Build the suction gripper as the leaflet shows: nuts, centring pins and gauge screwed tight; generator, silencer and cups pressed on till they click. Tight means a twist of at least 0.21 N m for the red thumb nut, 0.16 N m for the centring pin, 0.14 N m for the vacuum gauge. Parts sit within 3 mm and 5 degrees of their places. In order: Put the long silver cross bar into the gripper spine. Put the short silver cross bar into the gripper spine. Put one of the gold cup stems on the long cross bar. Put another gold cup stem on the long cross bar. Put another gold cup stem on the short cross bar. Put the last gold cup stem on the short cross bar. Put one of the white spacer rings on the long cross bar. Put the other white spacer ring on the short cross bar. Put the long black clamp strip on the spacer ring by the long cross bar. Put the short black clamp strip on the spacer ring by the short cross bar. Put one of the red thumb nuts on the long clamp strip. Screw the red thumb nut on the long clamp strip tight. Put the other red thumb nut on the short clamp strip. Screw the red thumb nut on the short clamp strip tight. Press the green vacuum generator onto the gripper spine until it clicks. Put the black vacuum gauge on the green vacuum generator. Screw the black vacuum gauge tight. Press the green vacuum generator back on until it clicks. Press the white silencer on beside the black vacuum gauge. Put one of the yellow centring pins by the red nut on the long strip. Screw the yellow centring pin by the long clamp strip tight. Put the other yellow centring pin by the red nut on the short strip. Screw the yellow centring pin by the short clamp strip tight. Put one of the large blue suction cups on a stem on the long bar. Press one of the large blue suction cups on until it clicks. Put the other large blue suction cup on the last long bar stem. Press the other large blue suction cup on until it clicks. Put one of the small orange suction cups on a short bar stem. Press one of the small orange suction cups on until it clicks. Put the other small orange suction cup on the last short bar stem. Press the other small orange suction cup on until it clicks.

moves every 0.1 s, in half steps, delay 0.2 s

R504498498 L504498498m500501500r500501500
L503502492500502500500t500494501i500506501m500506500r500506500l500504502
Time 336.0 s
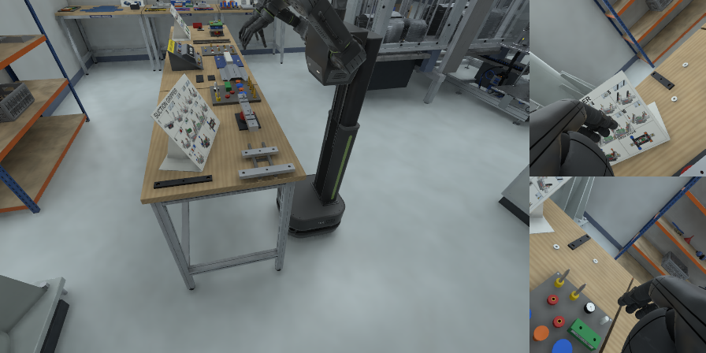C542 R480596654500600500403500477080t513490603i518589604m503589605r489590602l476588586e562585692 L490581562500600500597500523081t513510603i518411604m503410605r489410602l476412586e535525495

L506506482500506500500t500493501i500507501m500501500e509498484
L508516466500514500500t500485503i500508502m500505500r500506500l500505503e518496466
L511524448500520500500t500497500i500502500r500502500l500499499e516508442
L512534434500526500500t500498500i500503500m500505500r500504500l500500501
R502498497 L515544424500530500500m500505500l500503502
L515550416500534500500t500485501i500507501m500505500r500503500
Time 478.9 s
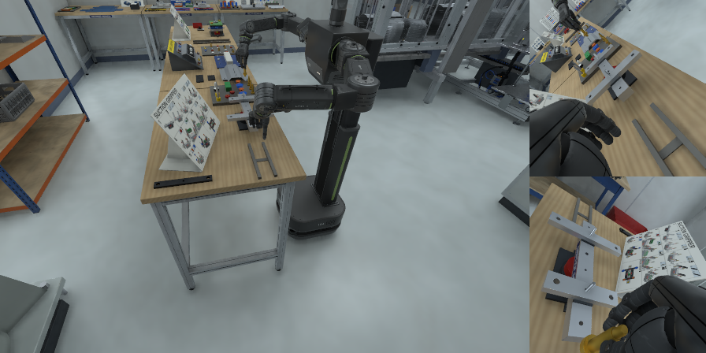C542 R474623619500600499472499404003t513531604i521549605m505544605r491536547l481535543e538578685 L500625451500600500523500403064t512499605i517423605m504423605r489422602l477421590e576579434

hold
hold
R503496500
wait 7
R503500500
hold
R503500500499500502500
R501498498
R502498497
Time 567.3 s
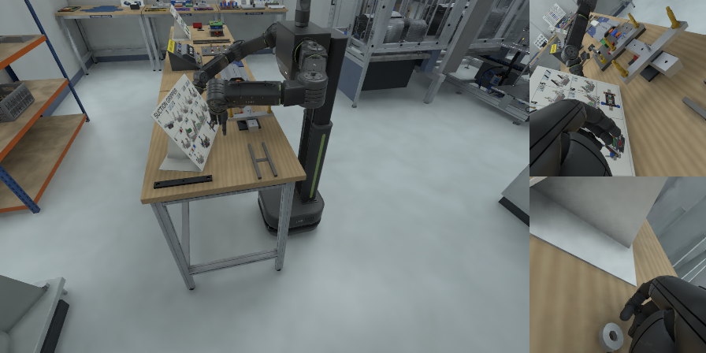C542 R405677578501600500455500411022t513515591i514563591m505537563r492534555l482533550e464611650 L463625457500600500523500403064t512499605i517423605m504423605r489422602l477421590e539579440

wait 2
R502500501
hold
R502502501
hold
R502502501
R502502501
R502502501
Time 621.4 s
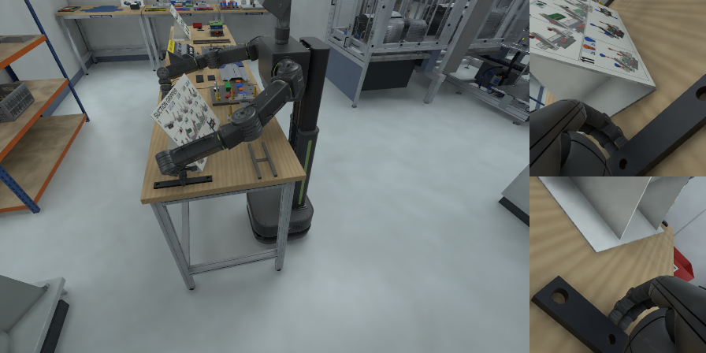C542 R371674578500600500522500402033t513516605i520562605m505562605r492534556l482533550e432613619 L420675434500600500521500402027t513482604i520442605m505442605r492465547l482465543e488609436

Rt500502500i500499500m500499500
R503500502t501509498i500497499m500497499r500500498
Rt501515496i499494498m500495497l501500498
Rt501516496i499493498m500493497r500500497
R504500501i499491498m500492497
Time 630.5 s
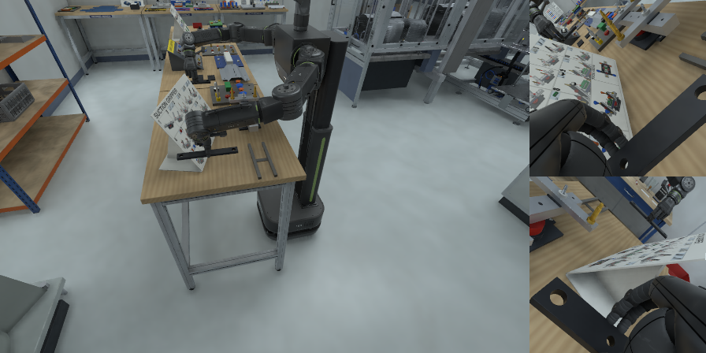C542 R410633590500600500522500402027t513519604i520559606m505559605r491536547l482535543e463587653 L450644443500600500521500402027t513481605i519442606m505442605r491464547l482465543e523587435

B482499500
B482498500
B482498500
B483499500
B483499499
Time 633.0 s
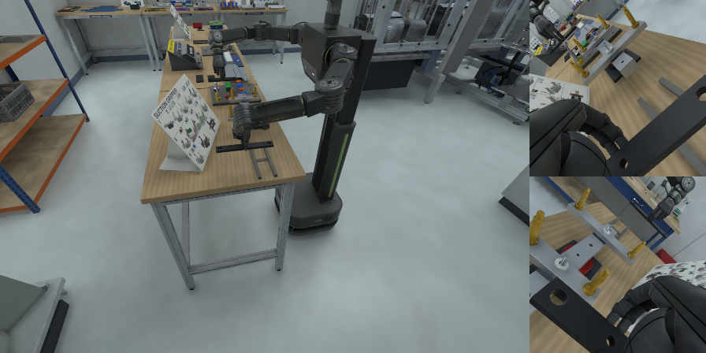C542 R444633602500600500522500402027t513519604i520558606m505559605r491536547l482535543e498587665 L484644454500600500520500402027t513481605i519442605m506441605r491464547l482465543e556587447

hold
hold
hold
hold
hold
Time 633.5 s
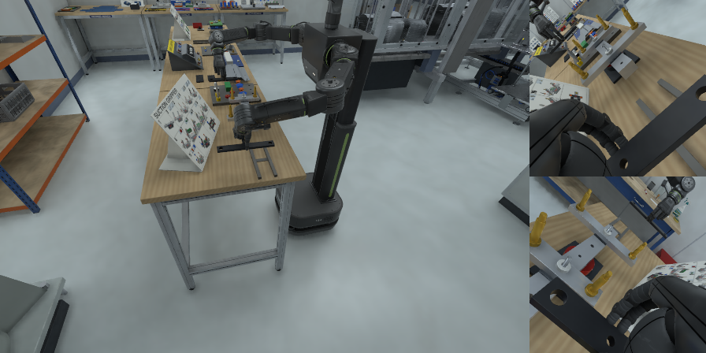C542 R444633602500600500522500402027t513519604i520558606m505559605r491536547l482535543e498587665 L484644454500600500521500402027t513481605i519442605m506441605r491464547l482465543e557587447

R510494500
R517492498
R526488492
R534484488500498500500
R543482482
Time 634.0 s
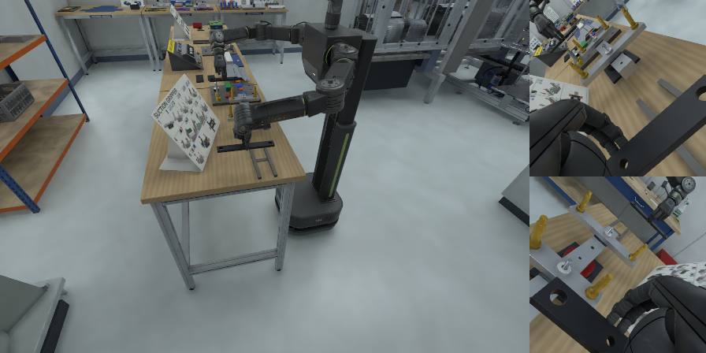C542 R446632601500600500522500402027t513519604i520558606m505559605r491536547l482535543e499587666 L484644454500600500521500402027t513481605i519442605m506441605r491464547l482465543e557587447

R547482480
R550484477501498498500
R551486476
R551488476
R551490476
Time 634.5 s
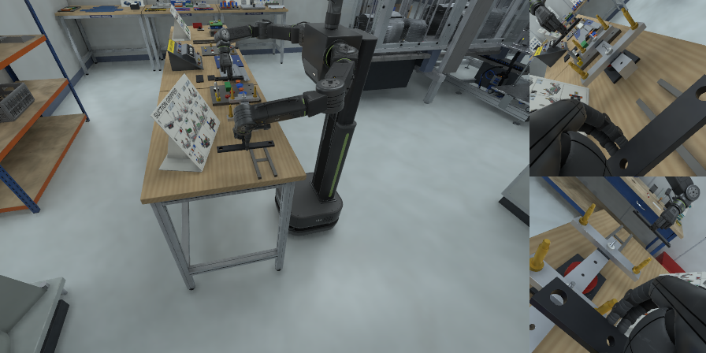C542 R456629597500600501523501403027t513519604i520558606m505559605r491536547l482535543e501586669 L484644454500600500521500402027t513481605i519442605m506441605r491464547l482465543e557587447

R548492476498498499500
R546496475
R546498475
R548500473
R550502470e498494499
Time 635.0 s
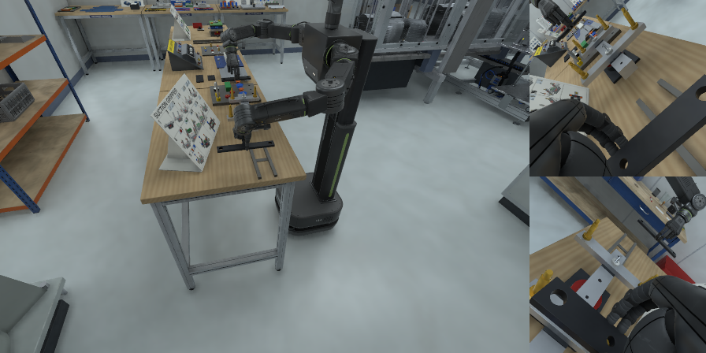C542 R465628591501600501524501403027t513519604i520558606m505559605r491536547l482535543e503586671 L484644454500600500521500402027t513481605i519442605m506441605r491464547l482465543e557587447

R550506467
R539512474
R525518486
R511520496
R504520501
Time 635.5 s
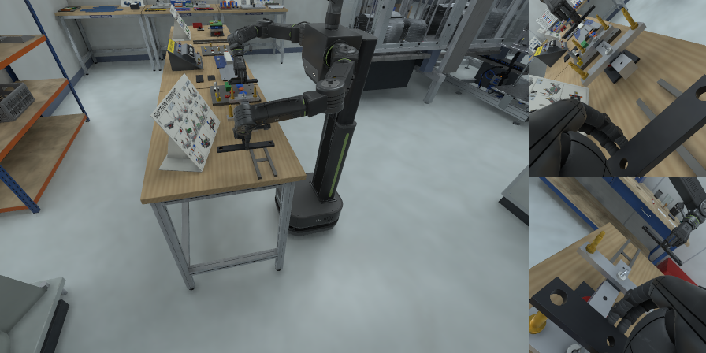C542 R474630585501600501524501403027t513519604i520558606m505559605r491536547l482535543e503585671 L484644454500600500521500402027t513481605i519442605m506441605r491464547l482465543e557587447

R502514501
hold
hold
R504498501t500515497i498491498m500493498
hold
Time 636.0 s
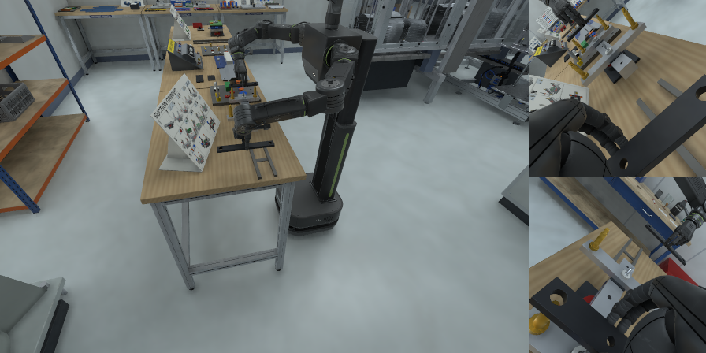C542 R474633585501600501524500403027t513519604i520558606m505559605r491536547l482535543e503587671 L484644454500600500521500402027t513481605i519442605m506441605r491464547l482465543e557587447

hold
hold
hold
R500498500500502503500
R498500499500504503500
R498504499
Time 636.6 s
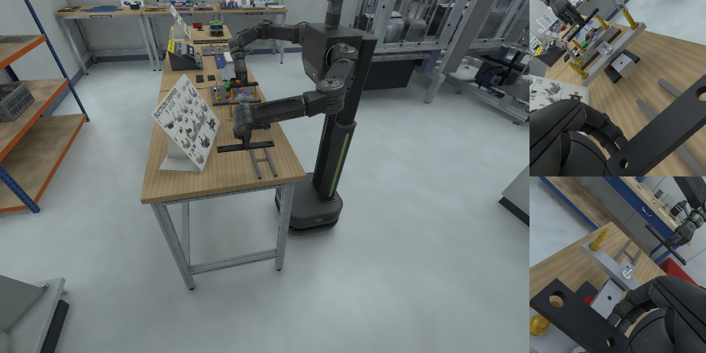C542 R474633585501600501524500403027t512518605i519558606m505558605r491536547l482535543e503587671 L484644454500600500521500402027t513481605i519442605m506441605r491464547l482465543e557587447

R500506500499502502500
R502508501
R502508501
R503510502
R502510504
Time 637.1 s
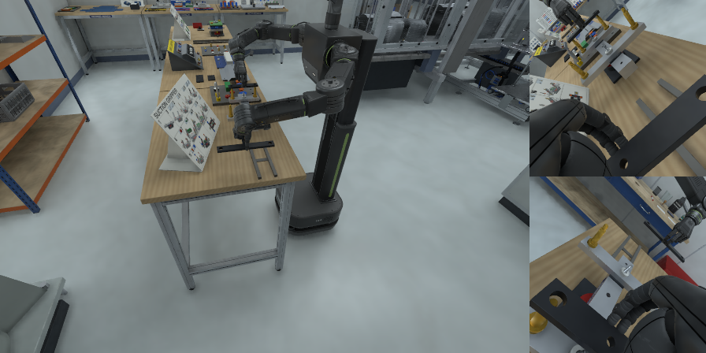C542 R474635584500600500522500403027t512518605i519558606m505558605r491536547l482535543e503587671 L484644454500600500521500402027t513481605i519442605m506441605r491464547l482465543e557587447

R503508502
Rt502516496i499492498
hold
hold
hold
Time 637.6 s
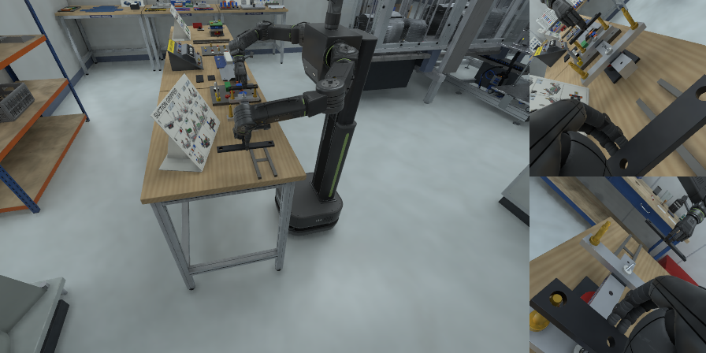C542 R474637584500600500522500403027t512518605i519558606m505558605r491536547l482535543e503588671 L484644454500600500521500402027t513481605i519442605m506441605r491464547l482465543e557587447

R502500501
R503500502
hold
R503500502
R503502502
R503504500
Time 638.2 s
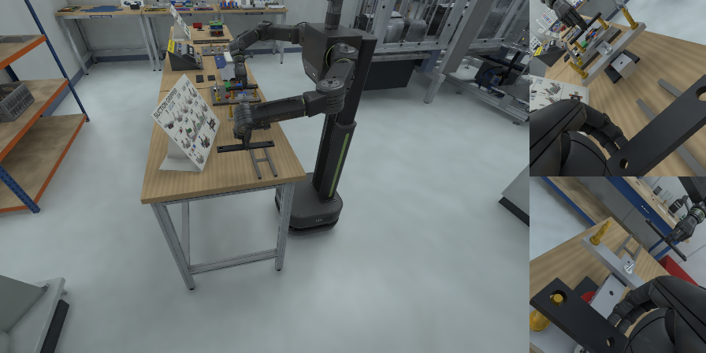C542 R474637584500600500522500403027t512518605i519558606m505558605r491536547l482535543e503588671 L484644454500600500521500402027t513481605i519442605m506441605r491464547l482465543e557587447

R503506500
R503508500
R502508501
R503506502
R503506502
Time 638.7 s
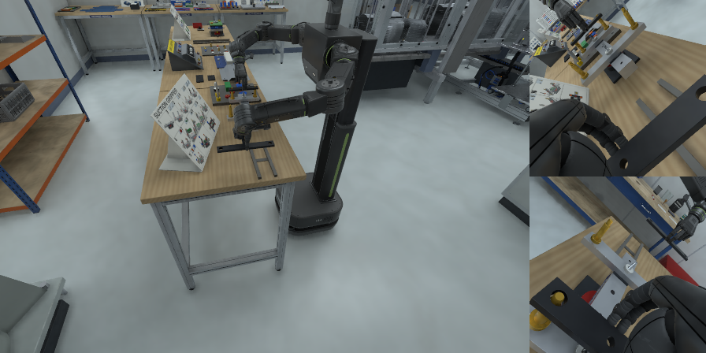C542 R474639584500600500522500403027t512518605i519558606m505559605r491536547l482535543e503589671 L484644454500600500521500402027t513481605i519442605m506441605r491464547l482465543e557587447

R503506502
R502506501
R502506501
R502506501
R502506501
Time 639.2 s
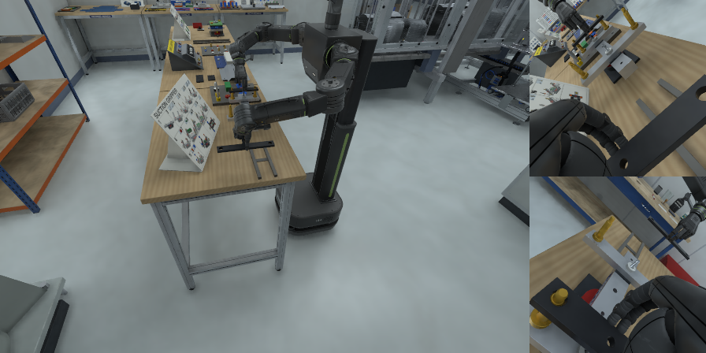C542 R474640584500600500522500403027t512518605i519558606m505559605r491536547l482535543e503589670 L484644454500600500521500402027t513481605i519442605m506441605r491464547l482465543e557587447

R502506501
R502506501
R503508502
R502508501
R502508501
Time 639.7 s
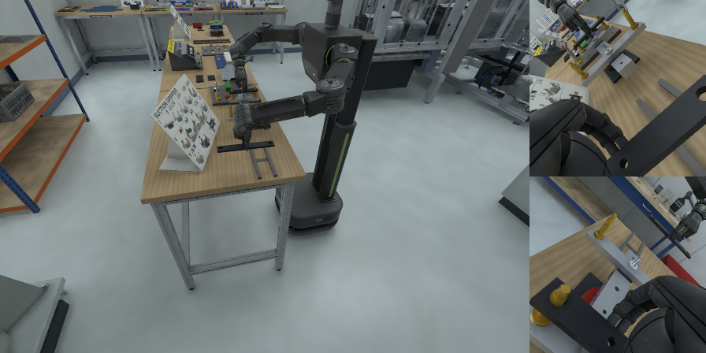C542 R474642584500600500522500403027t512518605i519558606m505559605r491536547l482535543e503590670 L484644454500600500521500402027t513481605i519442605m506441605r491464547l482465543e557587447

R502506501502500501500
R503506502
R503506502
R503506502
R502506501
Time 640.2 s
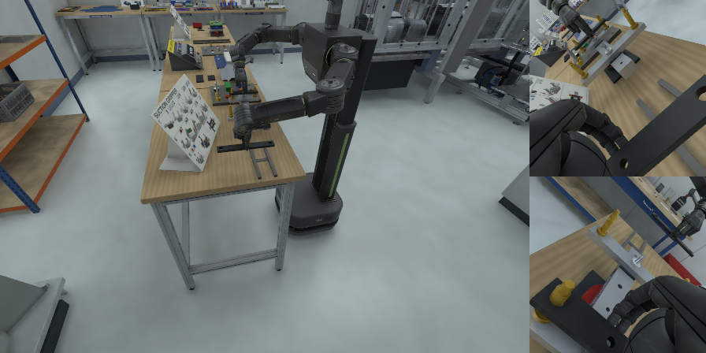C542 R474644584499600501522501403027t513518605i519558606m505558605r491536547l482535543e502591670 L484644454500600500521500402027t513481605i519442605m506441605r491464547l482465543e557587447

R502506501
R502506501
R502506501
R503508502
R503508502
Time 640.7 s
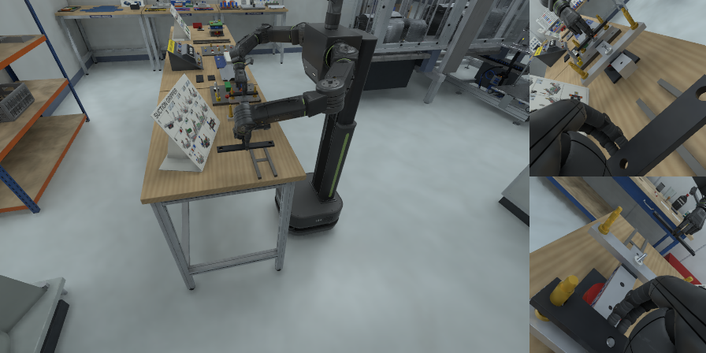C542 R474646584499600501522501403027t513518605i519558606m505558605r491536547l482535543e502591670 L484644454500600500521500402027t513481605i519442605m506441605r491464547l482465543e557587447

R503508502
R502506504
hold
R500502503
R502500501
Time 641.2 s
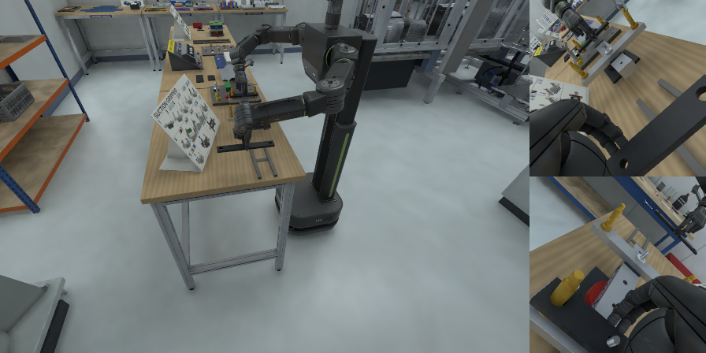C542 R474648584499600501522501403027t513518605i519558606m505558605r491536547l482535543e503592670 L484644454500600500521500402027t513481605i519442605m506441605r491464547l482465543e557587447

hold
hold
Rt501512497i500494498m500495498
Rt500504499i500498499m500498499
Rt500499500i500501500m500501500
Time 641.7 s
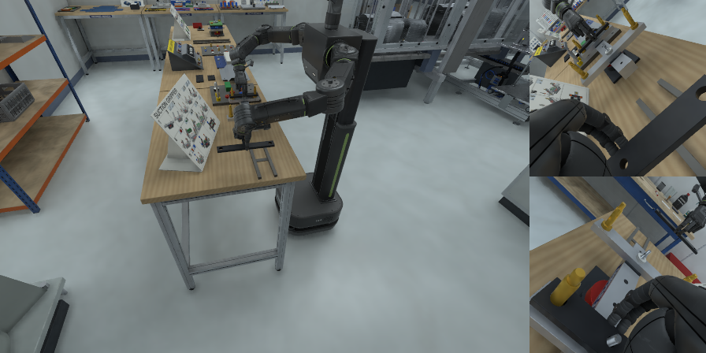C542 R474648584499600501522501403027t513518605i519558605m505559605r491536547l482535543e503592670 L484644454500600500521500402027t513481605i519442605m506441605r491464547l482465543e557587447

Rt500499500m500501500
Rt500498500i500502500m500502500
Rt500498500i500502500m500503500
Rt500495500i500506500m500506500r500499501l500500501
Rt500491500i500511500m500510500l501498502
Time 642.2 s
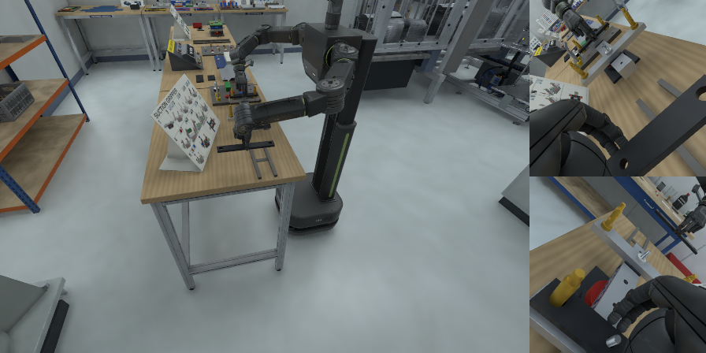C542 R474648584499600501522501403032t512516605i519560605m505561605r491536547l482535543e503592670 L484644454500600500521500402027t513481605i519442605m506441605r491464547l482465543e557587447

Rm500509500r500498505l500498504
Rr500499504l500499503
Rl500500502
Rr500500502l500501503
hold
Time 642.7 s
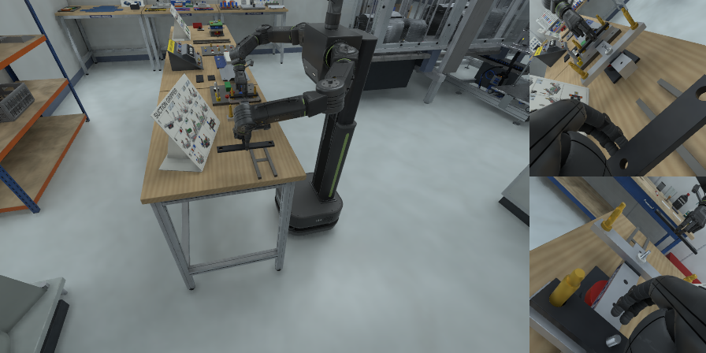C542 R474648584499600501522501403052t512507605i519571605m505571605r491534551l482533546e503592670 L484644454500600500521500402027t513481605i519442605m506441605r491464547l482465543e557587447

Rr500500502
Rr500500502
Rt500501500
Rr500500502
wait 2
R503490502 L504492511
R503478502 L506486519
R503460502e497480500 L509478532
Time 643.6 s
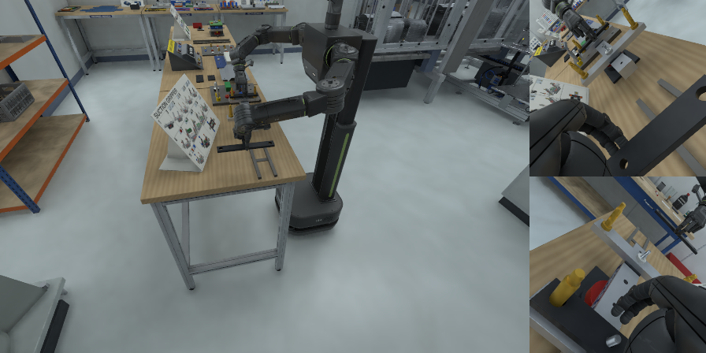C542 R474648584499600501522501403051t512507605i519571605m505571605r491534555l482534549e503592670 L484644454500600500521500402027t513481605i519442605m506441605r491464547l482465543e557587447

R503448502 L509472542
R503442502 L512466554500498500500
R503444502 L513462560
R500454503 L514464565
R498464506 L512464567t500485496
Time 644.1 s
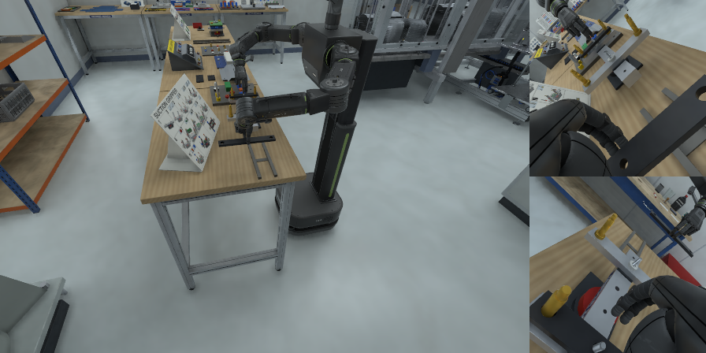C542 R474639584499600501522501403051t512507605i519571605m505571605r491534555l482534549e503588671 L486639462500600500521500402027t513481605i519442605m506441605r491464547l482465543e561585445

R489476514 L512470567
R483482522498502499500 L511472568e504486498
R475486536498504499500 L510476567502498501500e500486500
R468486546500506500500 L508480569
R460488557500506500500 L508484569
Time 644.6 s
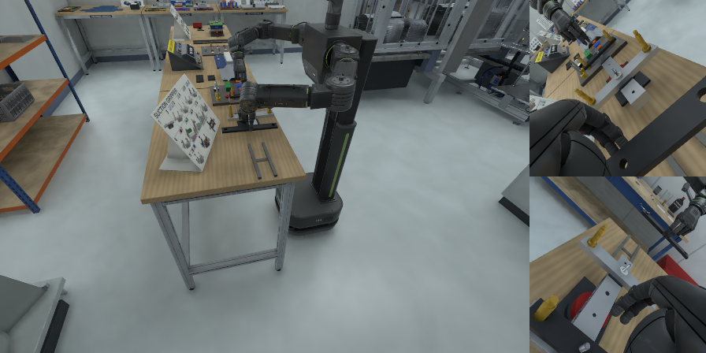C542 R472632587500600501522501402051t512507605i519571605m505572605r491534555l482534549e504586672 L488633476500600500522499402027t512481604i519442605m506441605r491464547l482465543e563583444

R455488564500506500500 L507486570
R455490564500508500500 L506488572
R457494560500506500500 L505490576
R464498551500506500500 L505490576500498500500
R472498537 L506490575503498500500t502485496
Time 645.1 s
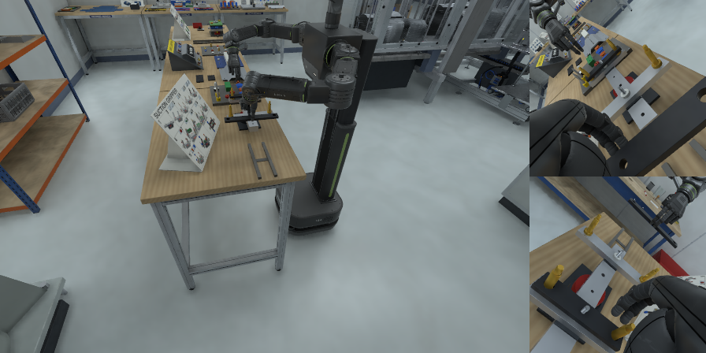C542 R463630599500600500517500401051t512507605i519571605m505572605r491534555l482534549e507585676 L489630491500600500522500403027t512481604i519442605m506441605r491464547l482465543e561582445

R486498522e498502499 L506490575e473490510
Re498496499 L506490575
L504490575
L500492573
L499494572502498501500
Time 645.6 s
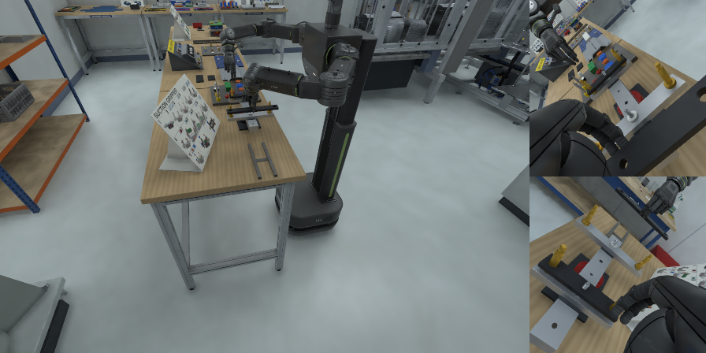C542 R458630605500600500515500401051t512507605i519571605m505572605r491534555l482534549e508585676 L490628507500600500523500403027t512481604i519442605m506441605r491464547l482465543e556580447

L494496571
L490498573
L486502575
L484506578e438496539
L484510578e440496540
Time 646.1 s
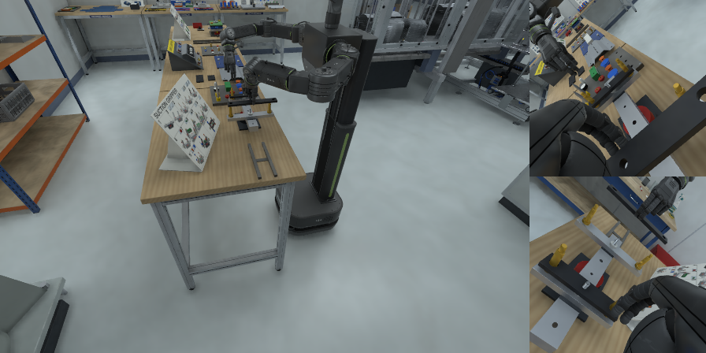C542 R458630605500600500515500401051t512507605i519571605m505572605r491534555l482534549e508585676 L488628523500600501524501403027t512481604i519442605m506441605r491464547l482465543e546580452

L487514560e455498534
Re497502498 L494518538
L500522517
R501496498 L502520504
L506518499
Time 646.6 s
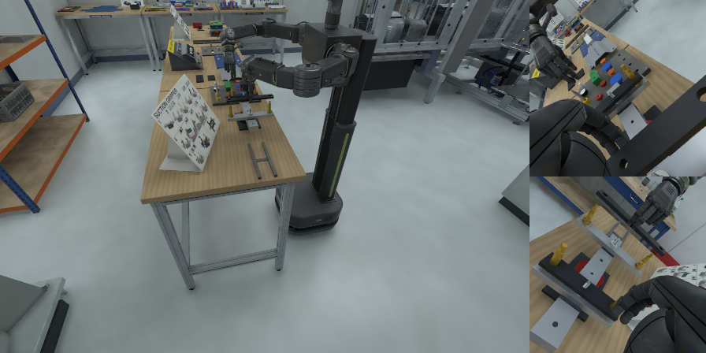C542 R458630606500600500515500401051t512507605i519571605m505572605r491534555l482534549e508585676 L485631536500600501524501403027t512481604i519442605m506441605r491464547l482465543e537579458

Lt503485497
hold
hold
hold
hold
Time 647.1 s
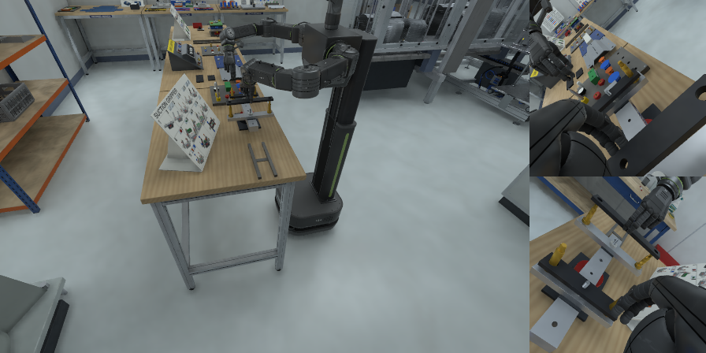C542 R458630605500600500515500401051t512507605i519571605m505572605r491534555l482534549e508585676 L485634537500600501524501403027t514481605i519442605m506441605r491464547l482465543e537580458

hold
R502498497 L502498497
hold
hold
Lt500485496
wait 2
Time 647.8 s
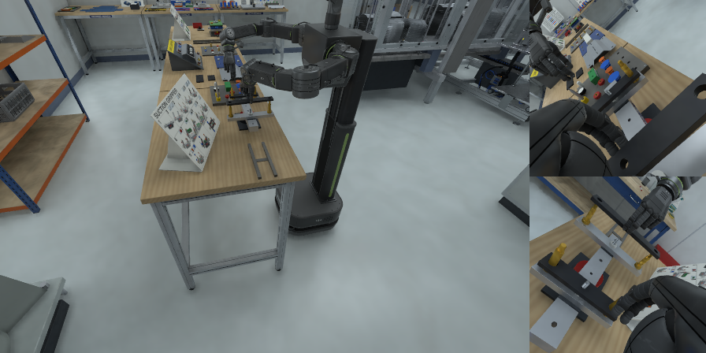C542 R458630605500600500515500401051t512507605i519571605m505572605r491534555l482534549e507585676 L485634536500600501524501403027t514481605i519441605m506441605r491464547l482465543e538580458

L503498500500502500500
L504500498499504502500
hold
L504500498
L504502498
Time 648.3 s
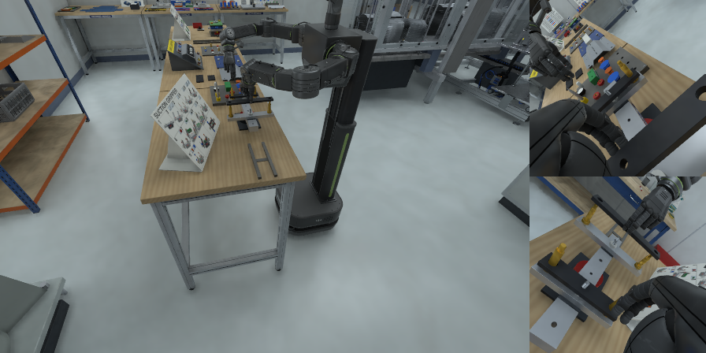C542 R458630605500600500515500401051t512507605i519571605m505572605r491534555l482534549e507585676 L485634536500600501523501403027t513481604i519441605m506441605r491464547l482465543e537581458

L504504498
L504506498
L504506498
L502508497
L501508498
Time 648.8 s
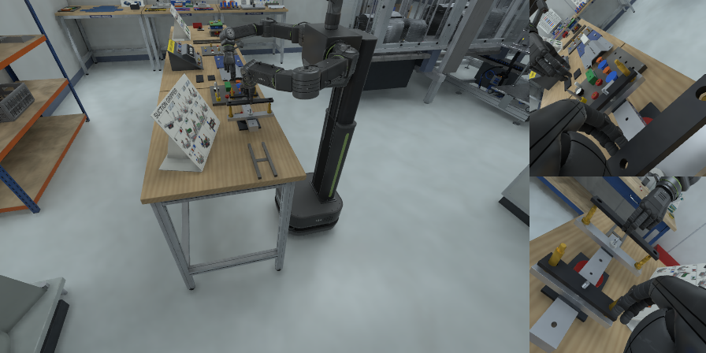C542 R458630605500600500515500401051t512507605i519571605m505572605r491534555l482534549e507585676 L485635536499600501522501403027t513481604i519441605m506441605r491464547l482465543e538581458

L501506498
L503506500
hold
hold
hold
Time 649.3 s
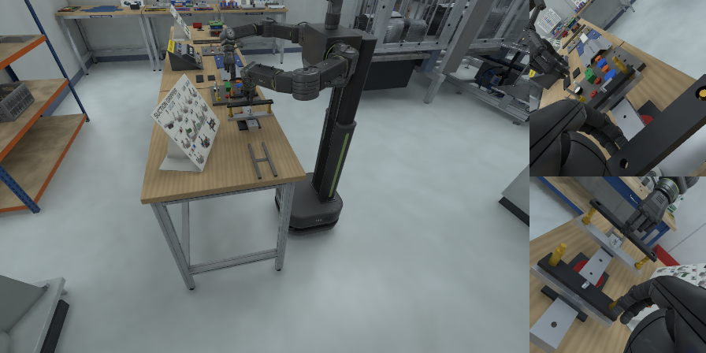C542 R458630605500600500515500401051t512507605i519571605m505572605r491534555l482534549e507585676 L485637536499600501522501403027t513481604i519441605m506441605r491464547l482465543e538582458

hold
L503498502502498501500
L505500504502496504500
hold
L503500502
hold
